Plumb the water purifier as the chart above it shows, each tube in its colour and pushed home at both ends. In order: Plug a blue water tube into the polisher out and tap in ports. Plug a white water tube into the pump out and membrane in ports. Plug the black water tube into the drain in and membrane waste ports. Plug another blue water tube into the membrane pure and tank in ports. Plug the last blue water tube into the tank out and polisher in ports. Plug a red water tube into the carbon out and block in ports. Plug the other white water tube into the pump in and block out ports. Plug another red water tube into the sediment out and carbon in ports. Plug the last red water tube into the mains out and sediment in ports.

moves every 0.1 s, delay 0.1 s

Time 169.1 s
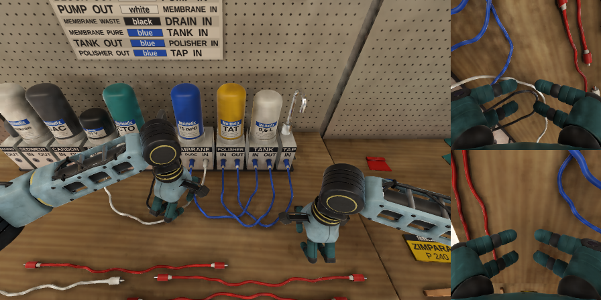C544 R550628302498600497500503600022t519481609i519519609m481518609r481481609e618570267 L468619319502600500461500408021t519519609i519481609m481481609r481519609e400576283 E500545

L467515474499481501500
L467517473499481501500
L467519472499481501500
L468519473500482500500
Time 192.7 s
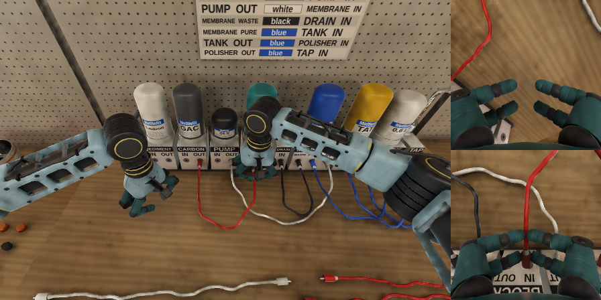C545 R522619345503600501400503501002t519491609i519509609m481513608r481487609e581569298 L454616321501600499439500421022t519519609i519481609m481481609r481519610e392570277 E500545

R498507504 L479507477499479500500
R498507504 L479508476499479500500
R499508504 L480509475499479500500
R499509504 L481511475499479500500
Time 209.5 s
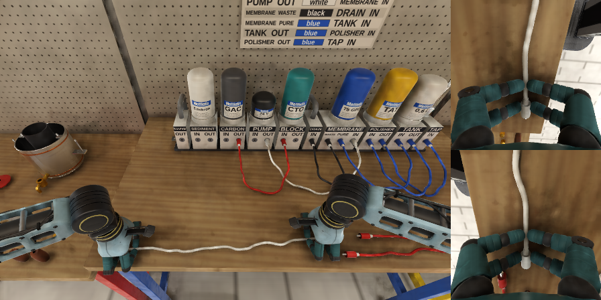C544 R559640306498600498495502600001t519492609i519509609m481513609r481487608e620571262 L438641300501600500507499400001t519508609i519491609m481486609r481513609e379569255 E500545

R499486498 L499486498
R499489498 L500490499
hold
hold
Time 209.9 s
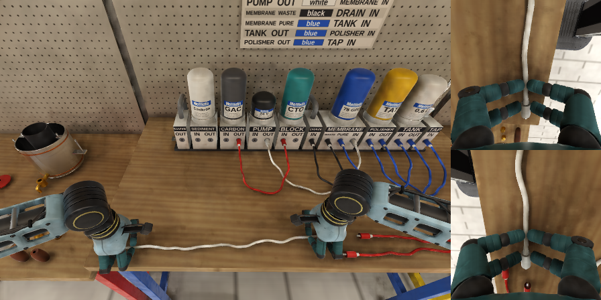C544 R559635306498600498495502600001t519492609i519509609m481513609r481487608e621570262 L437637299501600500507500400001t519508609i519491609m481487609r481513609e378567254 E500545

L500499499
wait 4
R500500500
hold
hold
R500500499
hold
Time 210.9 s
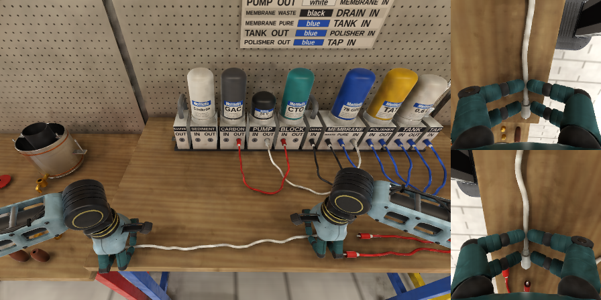C544 R559635306498600498495502600001t519492609i519509609m481513609r481487608e621570262 L437636299501600500507499400001t519508609i519491609m481487609r481513609e378567254 E500545

hold
R499495500500498500500 L502493501500503500500
R498488501500496500500 L505487502500505500500
R495478503500492500500 L508478505500509500500
R493470504499490500500 L511472506500512500500
R491467505499487500500 L512468508500515500500
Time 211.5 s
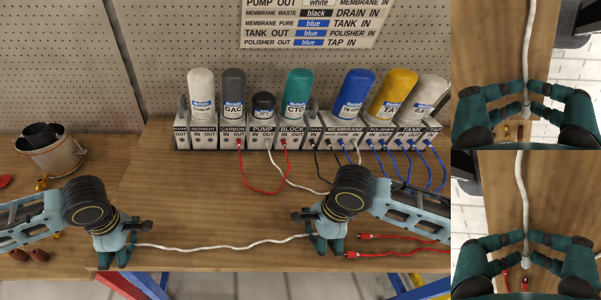C544 R558632307498600498492502600001t519492609i519509609m481513609r481487608e620569263 L439633300501600499502499400001t519508609i519491609m481487609r481513609e378567255 E500545

R490468506499486499500 L514468509500516499500
R490470506500486499500 L513469510499516499500
R490472506500486500500 L513471511500516500500
R489475506500486500500 L514474511500517500500
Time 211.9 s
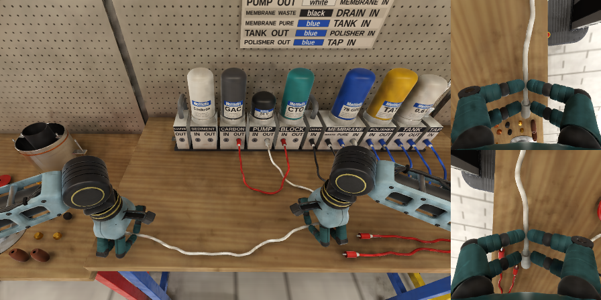C544 R555622309499600497477503597001t519492609i519509609m481513609r481487608e619568267 L443623303501600499486499401001t519508609i519491609m481487609r481513609e380567260 E500545

R488478506500485500500 L515478511500517500500
R487481507500485500500 L516480512500517500500
R486482507500485500500 L517481513500517500500
R485484507500485500500e488497519 L518482514500518500500
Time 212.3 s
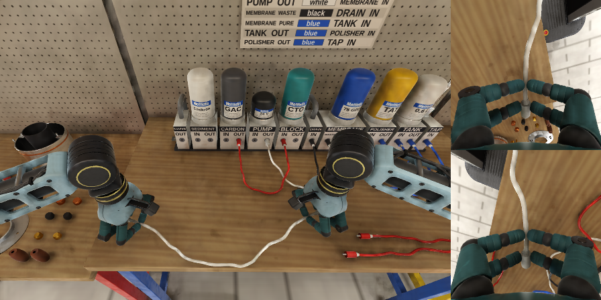C544 R552614311500600497462502592001t519492609i519509609m481513609r481487608e616567271 L447615307501600499467499405001t519508609i519491609m481487609r481513609e383568267 E500545

R484484507500484500500e487496519 L519483515500518500500e517499525
R482485508500484499500 L520485514501518500500e518498525
R481486509501484500500 L520486514501518500500e518497524
R480487510501484500500 L521488514501518500500e520499523
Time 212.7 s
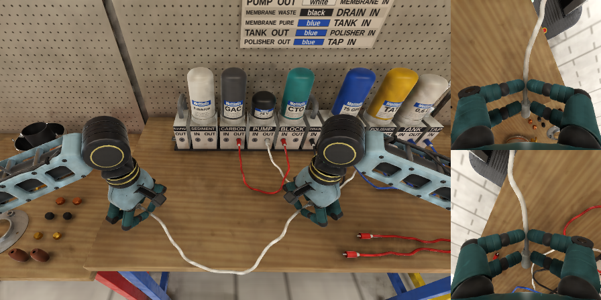C544 R547609313501600497446503584001t519492609i519509609m481513609r481487608e612566277 L453610312501600498449499414001t519508609i519491609m481487609r481513609e388568274 E500545

R481488511501484500500 L521488515501518501500
R480490512501483500500 L522489515501519501500
R480493513501483500500 L523492514501519500500
R482494511501485500500 L521494513501516500500
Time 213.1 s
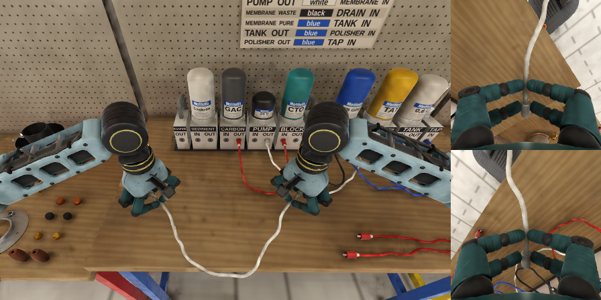C544 R540605317502600498430503572001t519492609i519509609m481513609r481487608e605566285 L460606318499600499431499428001t519508609i519491609m481487609r481513609e397567283 E500545

R485496509501489500500 L517496510501513500500e515494514
R490498505500493500500 L511498506e509493509
hold
hold
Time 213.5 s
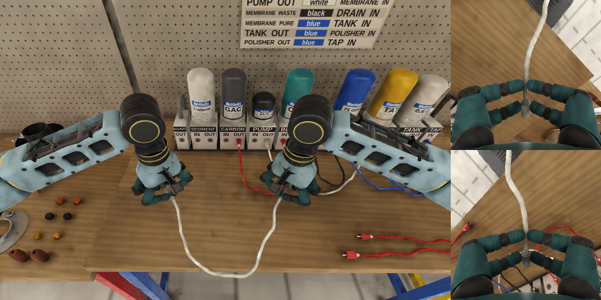C545 R536605320502600498422502563001t519492609i519509609m481513609r481487608e602566287 L465605321499600499422499437001t519508609i519491609m481487609r481513609e400566286 E500545

hold
R500499499501500500500
hold
hold
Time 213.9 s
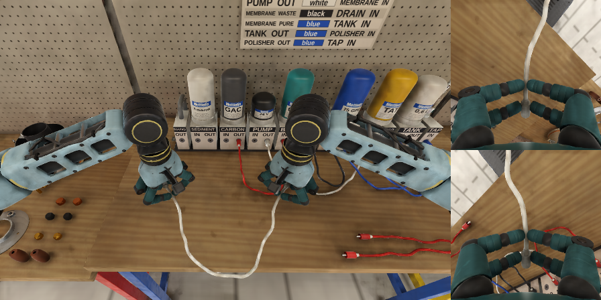C544 R536605321502600498422502562001t519492609i519509609m481513609r481487608e602566288 L466605322499600500421499438001t519508609i519491609m481487609r481513609e400566287 E500545

hold
B501499500
B501498500
B502497500
B502496500
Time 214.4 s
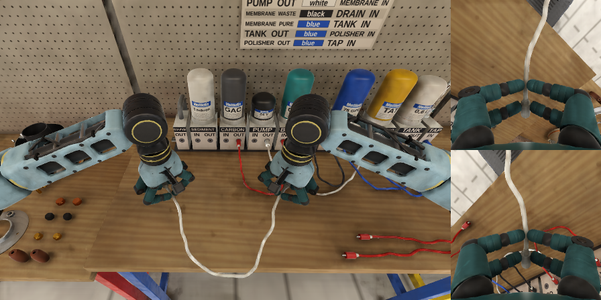C545 R536605321502600499422502562001t519492609i519509609m481513609r481487608e602566288 L466605322499600500421499438001t519508609i519491609m481487609r481513609e401566287 E500545

B503494500
B503493500
B504493500
B504493500
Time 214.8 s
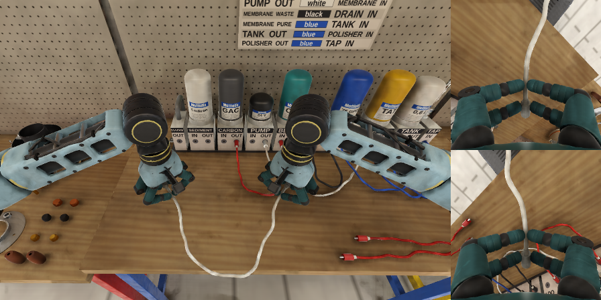C544 R536605321502600499422502562001t519492609i519509609m481513609r481487608e602566288 L466605322499600500421499438001t519508609i519491609m481487609r481513609e400566287 E500545

B505492500
B505491501
B505491501
B505491500
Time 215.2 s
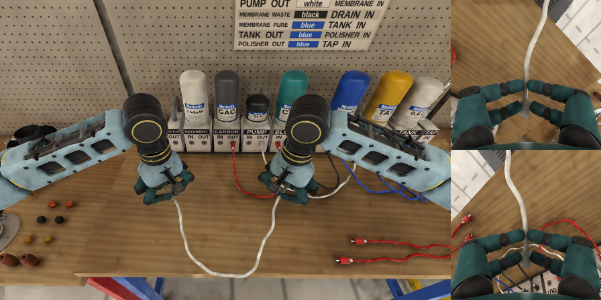C544 R536605321502600499422502562001t519492609i519509609m481513609r481487608e602566288 L466605322499600500421499438001t519508609i519491609m481487609r481513609e400566287 E500545

B505490500
B505490500
B505491500
B505491500
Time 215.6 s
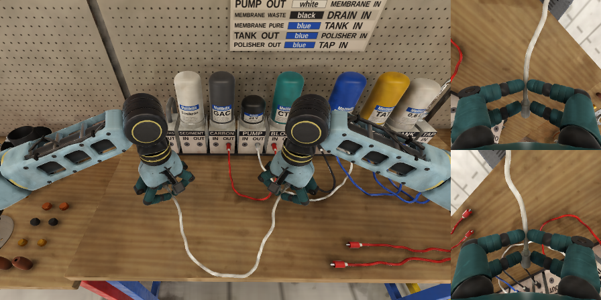C544 R536605321502600499422502562001t519492609i519509609m481513609r481487608e602566288 L466605322499600500421499438001t519508609i519491609m481487609r481513609e400566287 E500545

B505491500
B505492500
B504493500
B503494500
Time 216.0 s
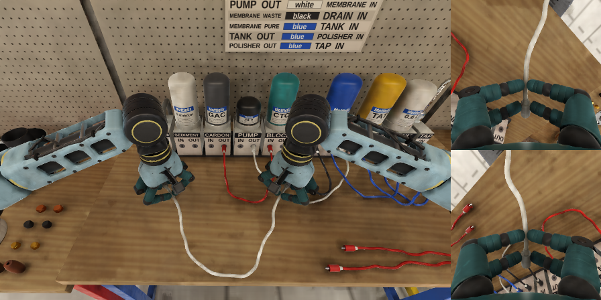C545 R536605321502600499422502562001t519492609i519509609m481513609r481487608e602566288 L466605322499600500421499438001t519508609i519491609m481487609r481513609e400566287 E500545

R499499498 B503495500
B503495500
B502496500
hold
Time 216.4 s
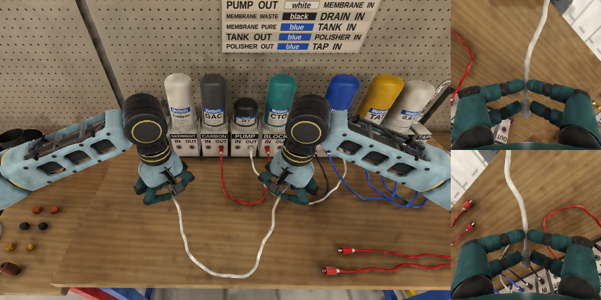C544 R536605321502600499422502562001t519492609i519509609m481513609r481487608e602566288 L466605322499600500421499438001t519508609i519491609m481487609r481513609e400566287 E500545

L500499499 B501499500
hold
B501498501
B501497500
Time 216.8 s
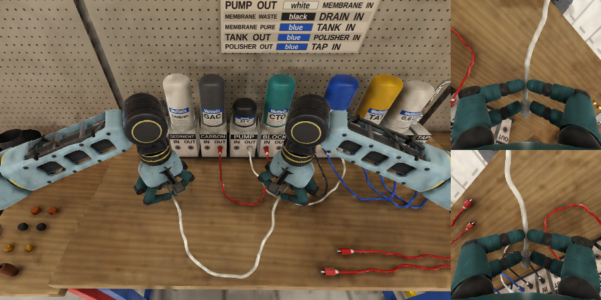C544 R536605321502600499422502562001t519492609i519509609m481513609r481487608e602566288 L466605322499600500421499438001t519508609i519491609m481487609r481513609e401566287 E500545

B502496500
B503495500
B504494500
B504493500
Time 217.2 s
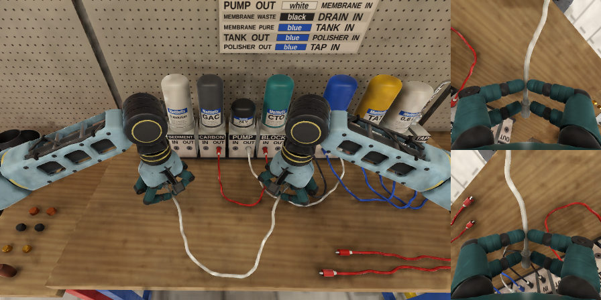C544 R536605321502600499422502562001t519492609i519509609m481513609r481487608e602566288 L466605322499600500421499438001t519508609i519491609m481487609r481513609e400566287 E500545

B504492500
B505491500
B505491500
B505491501
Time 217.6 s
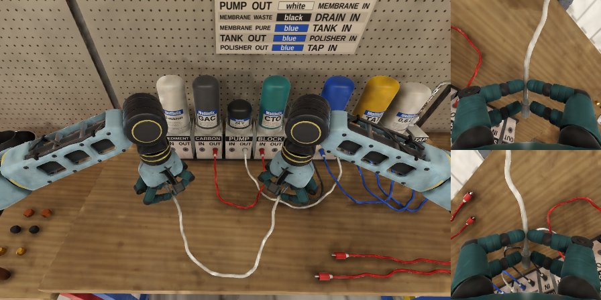C544 R536605321502600499422502562001t519492609i519509609m481513609r481487608e602566288 L466605322499600500421499438001t519508609i519491609m481487609r481513609e400566287 E500545

B505491501
B505491500
B505492500
B504493500
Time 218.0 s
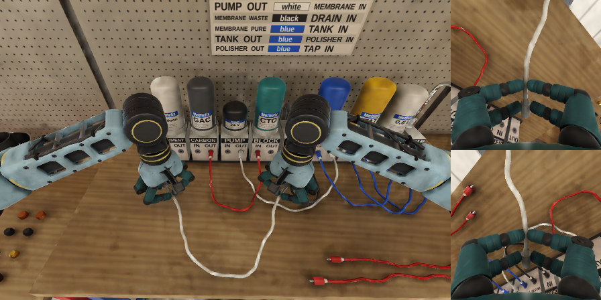C545 R536605321502600499422502562001t519492609i519509609m481513609r481487608e602566288 L466605322499600500421499438001t519508609i519491609m481487609r481513609e400566287 E500545

B503494500
B503494500
B502496500
B501497500
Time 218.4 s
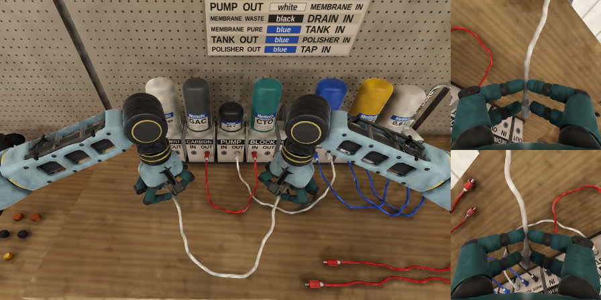C544 R536605320502600499422502562001t519492609i519509609m481513609r481487608e602566288 L466605322499600500421499438001t519508609i519491609m481487609r481513609e400566287 E500545

hold
B501499500
B501499500
B502497500
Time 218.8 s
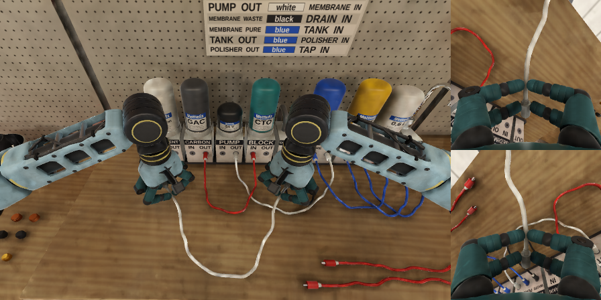C544 R536605321502600499422502562001t519492609i519509609m481513609r481487608e602566288 L466605322499600500421499438001t519508609i519491609m481487609r481513609e400566287 E500545

B503495500
B503494500
B504493500
B504492500
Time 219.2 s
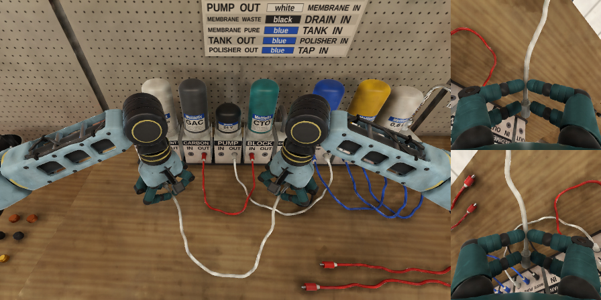C545 R536605321502600499422502562001t519492609i519509609m481513609r481487608e602566288 L466605322499600500421499438001t519508609i519491609m481487609r481513609e400566287 E500545

B505492500
B505491501
B505491501
B505491500
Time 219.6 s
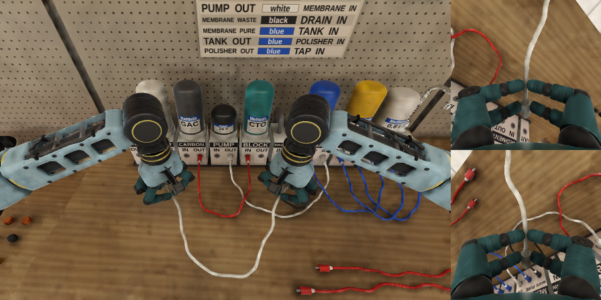C544 R536605321502600499422502562001t519492609i519509609m481513609r481487608e602566288 L466605322499600500421499438001t519508609i519491609m481487609r481513609e400566287 E500545

B505491500
B505491500
B504492500
B504494500
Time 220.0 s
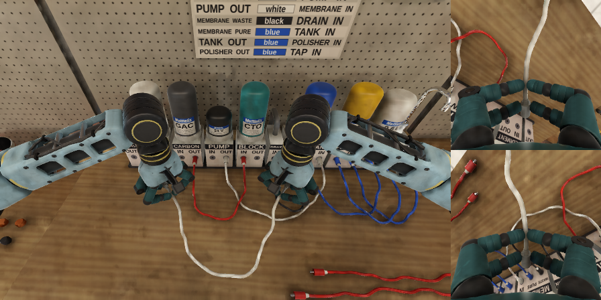C544 R536605321502600499422502562001t519492609i519509609m481513609r481487608e602566288 L466605322499600500421499438001t519508609i519491609m481487609r481513609e400566287 E500545

B503495500
B502496500
B501497500
hold
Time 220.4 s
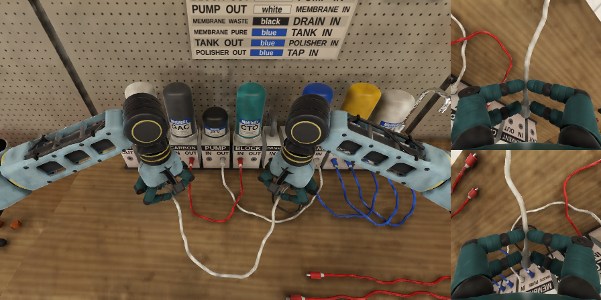C545 R536605320502600499422502562001t519492609i519509609m481513609r481487608e602566288 L466605322499600500421499438001t519508609i519491609m481487609r481513609e400566287 E500545

B501498500
B502496500
B503494500
B504494500
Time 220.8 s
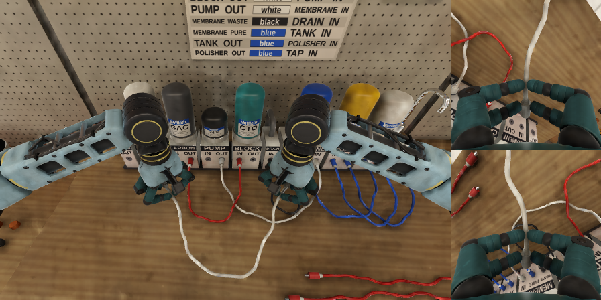C544 R536605321502600499422502562001t519492609i519509609m481513609r481487608e602566288 L466605322499600500421499438001t519508609i519491609m481487609r481513609e401566287 E500545

B503495500
hold
hold
hold
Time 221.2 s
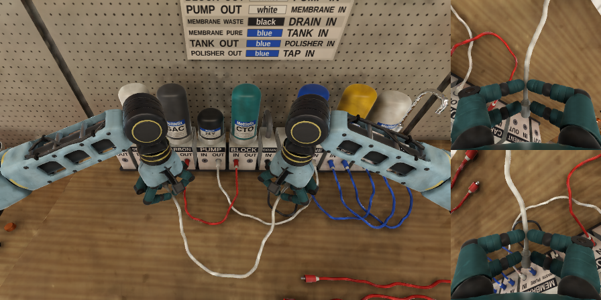C545 R536605320502600499422502562001t519492609i519509609m481513609r481487608e601566287 L466605322499600500421499438001t519508609i519491609m481487609r481513609e400566286 E500545

hold
hold
hold
hold
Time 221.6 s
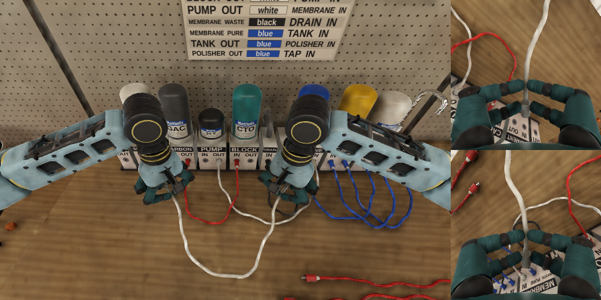C544 R536605321502600499422502562001t519492609i519509609m481513609r481487608e602566288 L466605322499600500421499438001t519508609i519491609m481487609r481513609e400566287 E500545

hold
R499500501500497500500 L503500502500504500500
R498500505500493500500 L508500507500508500500
R496501510501487500500 L514501513500513500500
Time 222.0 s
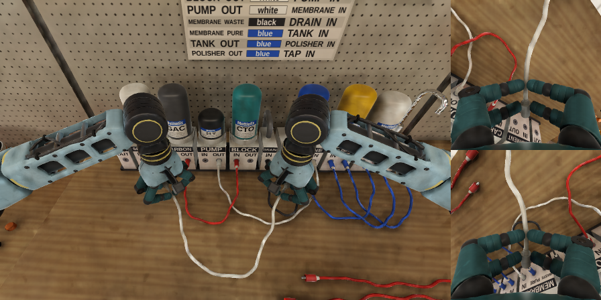C544 R536605321502600499421502561001t519492609i519509609m481513609r481487608e602566288 L466605322499600500420499440001t519508609i519491609m481487609r481513609e401566287 E500545

R495502515501483500500 L518502518501517500500
R495503517501481500500 L519504521501519500500
R496504517501482500500 L519506522501520500500
R496505517501483500500 L518507521501520500500
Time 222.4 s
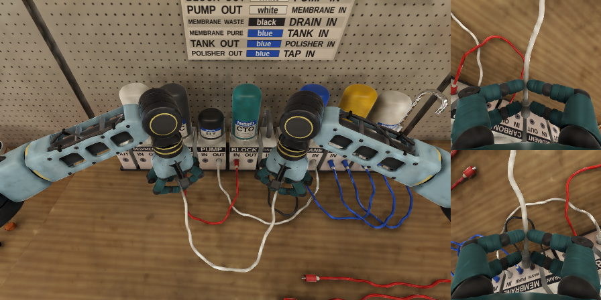C545 R534606326502600500411502546001t519492609i519509609m481513609r481487608e599566290 L471606328499600500411499455001t519508609i519491609m481487609r481513609e406566291 E500545

R497506517501484500500 L517508521501519500500
R497507517501485500500 L515509521501518500500
R498507517501486500500 L514511522501517500500
R497508517501488500500 L514514524501516500500
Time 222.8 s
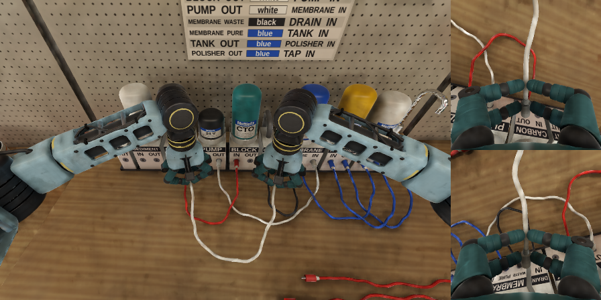C545 R534608332502600500404502529001t519492609i519509609m481513608r481487608e596566291 L477609336499600500403499475001t519508609i519491609m481487609r481513609e413566295 E500545

R497508516501489500500 L514517524501516500500
R497510515501490500500 L512520523501515500500
R498511514501491500500 L510521522501514499500
R498512512500492500500 L507522520501511499500
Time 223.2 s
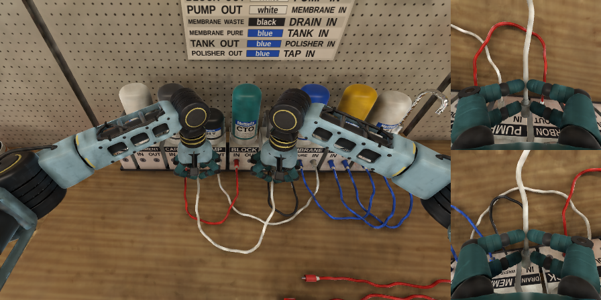C545 R533611337502600501402502517001t519492609i519509609m481513608r481487608e594567293 L481615344499600500400499492001t519508609i519491609m481487609r481513609e420567297 E500545

R499511512500492500500 L505524519501508499500
R499510511500493500500 L503526516
R499509509501494500500 L501526514501502500500
R499507506 L500523510
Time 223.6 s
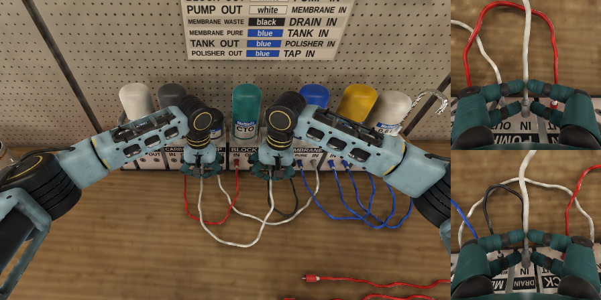C545 R533615342502600501400502509001t519492609i519509609m481513608r481487608e591568294 L483623350499600500400499501001t519508609i519491609m481487609r481513609e425569298 E500545

R500505504 L499519508
hold
R500501500 L500506502
hold
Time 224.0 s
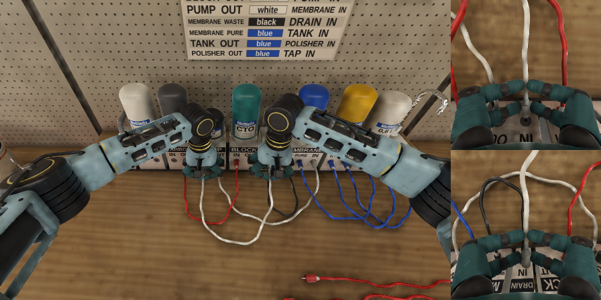C545 R533616343502600502400502507001t519492609i519509609m481513608r481487608e590568294 L483628353499600501400499501001t519508609i519491609m481487609r481513609e428571298 E500545

L500500499501500500500
hold
hold
hold
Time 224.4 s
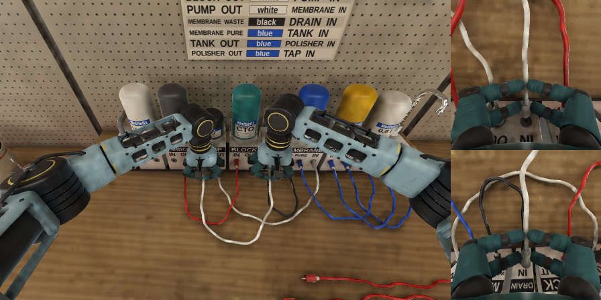C545 R533616343502600502400502507001t519492609i519509609m481513608r481487608e590568294 L483629353499600501400499501001t519508609i519491609m481487609r481513609e428571298 E500545

L499499500
hold
L499499502
L499499502
L499499503
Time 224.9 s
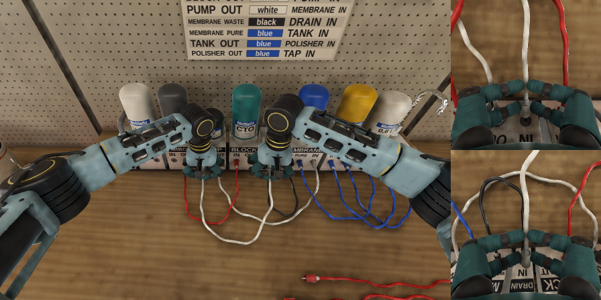C545 R533616343502600502400502507001t519492609i519509609m481513608r481487608e590568294 L483629353499600501400499501001t519508609i519491609m481487608r481513609e428571298 E500545

L500499503
L500500503
L500500502
hold
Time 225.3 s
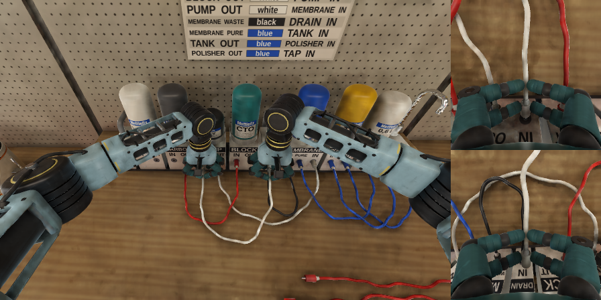C545 R533616343502600502400502507001t519492609i519509609m481513608r481487608e590568294 L483629355499600501400499501001t519508609i519491609m481487608r481513609e429571299 E500545

L500499500
hold
hold
hold
L500500500
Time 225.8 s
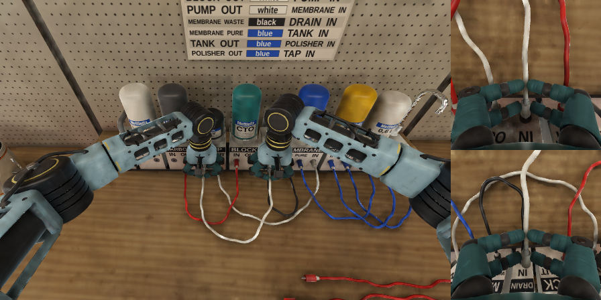C545 R533616343502600502400502507001t519492609i519509609m481513608r481487608e590568294 L483629355499600502400499501001t519508609i519491609m481487608r481513608e429571299 E500545

L500499501
L500499502
L500499503
L500499504
L500500504
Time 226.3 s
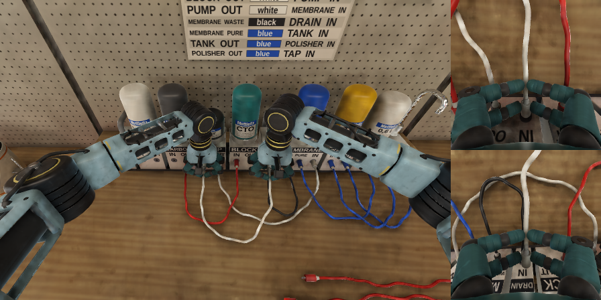C544 R533616344502600502400502507001t519492609i519509609m481513608r481487608e590568295 L483629356499600501400499501001t519508609i519491609m481487608r481513608e430571299 E500545

L500500505
L500500506i500505497m500504498r500496498
L500500506t500496497i500506496m500504497r500495497
L500500507m500505497r500494497
